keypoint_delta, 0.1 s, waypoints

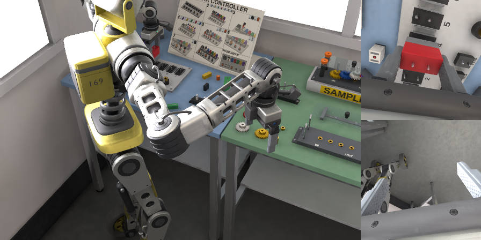R 184 880 918, 0 100 0, 38 0 -92, 110. L -168 1149 1766, 0 100 0, -48 0 -88, 55. Base. Camera 1232, -3 67 75, 100 4 0

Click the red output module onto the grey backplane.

R500500500 L502512496504501511494500494 B500500500
